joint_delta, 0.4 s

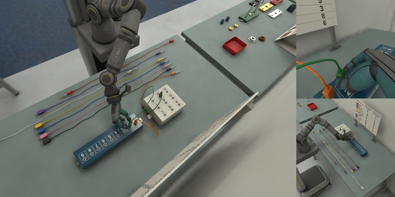R joints -18 58 -57 102 -41 -38 137, 611 -205 86, 67 35 -66, 45 -89 -2, 5, tips 12 27 104, 13 52 105, 5 38 52. Torso joints 578. Base. Camera 804 -329 747, -33 36 -87, 62 78 10

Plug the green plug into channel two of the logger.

R503511506496515498492495t501507498i501493498m500500500 B500500500
